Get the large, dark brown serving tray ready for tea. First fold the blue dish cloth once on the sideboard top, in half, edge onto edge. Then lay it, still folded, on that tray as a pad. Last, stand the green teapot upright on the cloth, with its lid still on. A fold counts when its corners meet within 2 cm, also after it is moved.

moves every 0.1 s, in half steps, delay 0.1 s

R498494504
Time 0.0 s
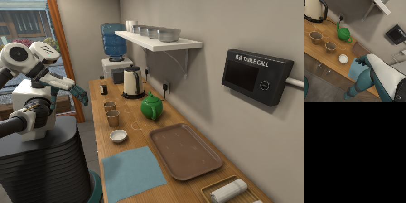C527 R421574390500600500593500536096t515488623i521606624m504606625r487607622l472604602e358578336

hold
Ri501500500r500489501l500498501
Ri502500500m501500500r500458494l502476507
Rm502500500r502436467l506446496
Rm502500500r503447447l507438468
Ri501500500r502475452l504460454
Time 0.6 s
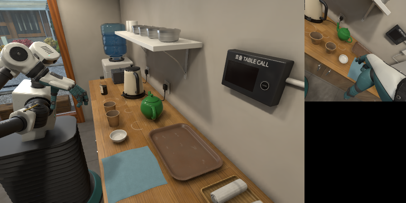C527 R421574390500600500593500536096t515488623i523605624m505606625r488552605l476565606e358578336

hold
Rl501500485
Rr500500498l501500497
R497490503r500500499l501500498e510504496
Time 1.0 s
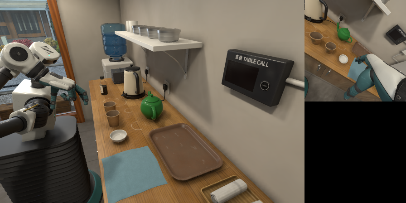C527 R421574390500600500593500536096t515488623i524605624m506606625r490540567l478539563e358578336

R494482503e512496495
R494470503l500500498e512484492
R494458503500500497500l500500498e513474491
R496446504e495452494
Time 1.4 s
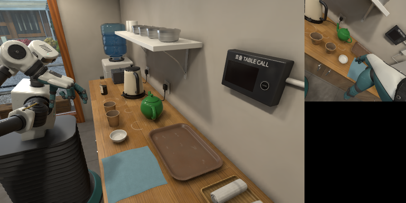C527 R420571390500600500593500536096t515488623i524605624m506606625r490540566l479539561e357574336

R496438504e472426502
R497436506e467420503
R497444506e493442495
R500450506e510458491
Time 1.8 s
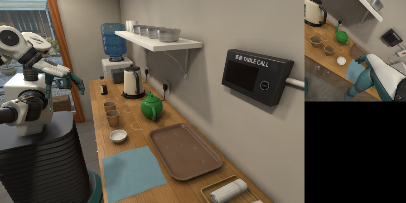C527 R420559390501600500593499536096t515488623i524605624m506606625r490540566l478539560e350558336

R501454504e512460489
R501450504e502450493
R500450506e499448496
R500450506e503454494
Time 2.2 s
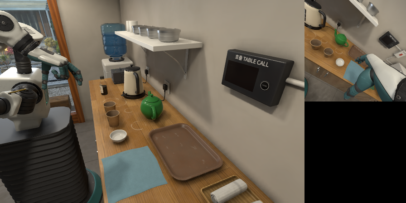C527 R420551390501600500593499536096t515488623i524605624m506606625r490540566l478539560e349548336

R500454506e513462491
R501454504e509460492
R503454506e507458493
R503450506e497448497
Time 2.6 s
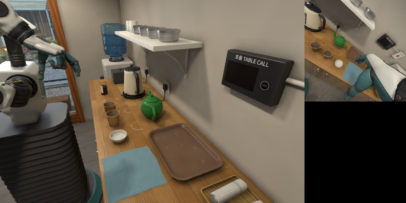C527 R420542390501600500593499536096t515488623i524605624m506606625r490540566l478539560e348538335

R501450507e497448497
R500452506e502454496
R503454506e506456495
R504454504e506458495
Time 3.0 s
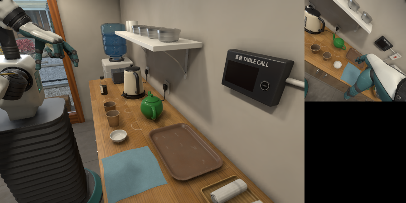C527 R420533390501600500593499536096t515488623i524605624m506606625r490540566l478539560e346526335

R503458506499500501500e510462493
R503456506e515466489
R503460506e532480484
R503468506e540496482
